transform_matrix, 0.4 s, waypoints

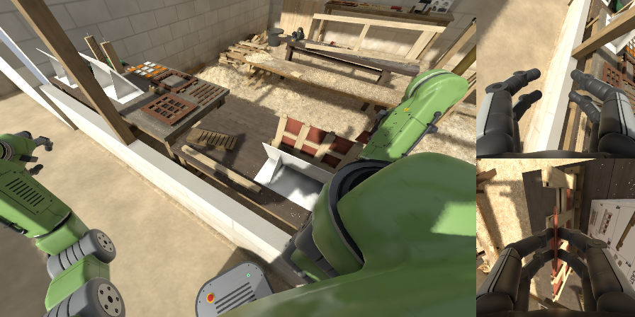R 280 -688 1115, 20 -38 -90, -45 78 -43, 0, tips 18 -7 147, 18 8 147, -18 7 146, -18 -8 146. L 647 373 1161, 68 21 -71, 65 -62 44, 42, tips 18 29 146, 18 -30 147, -18 -29 147, -18 29 147. Base. Head -26 52. Camera 99 -33 1547, 56 -27 -78, -43 -90 0
right matrix: -0.871 -0.448 0.203 0.280 -0.492 0.783 -0.380 -0.688 0.012 -0.431 -0.902 1.115; gripper: 0.000; thumb: 0.018 -0.007 0.147; index: 0.018 0.008 0.147; middle: -0.018 0.007 0.146; ring: -0.018 -0.008 0.146
left matrix: 0.343 0.652 0.676 0.647 0.761 -0.615 0.207 0.373 0.551 0.443 -0.707 1.161; gripper: 0.042; thumb: 0.018 0.029 0.146; index: 0.018 -0.030 0.147; middle: -0.018 -0.029 0.147; ring: -0.018 0.029 0.147
base: 0.000 0.000 0.000
head: -0.450 0.900

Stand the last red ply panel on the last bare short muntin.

right matrix: -0.865 -0.502 0.016 0.276 -0.502 0.864 -0.040 -0.772 0.007 -0.043 -0.999 1.106; thumb: 0.018 0.009 0.139; index: 0.018 -0.015 0.134; middle: -0.018 -0.013 0.136; ring: -0.018 0.011 0.136
left matrix: 0.343 0.652 0.676 0.647 0.760 -0.616 0.208 0.373 0.552 0.442 -0.707 1.161; gripper: 0.043; middle: -0.018 -0.030 0.146; ring: -0.018 0.029 0.146
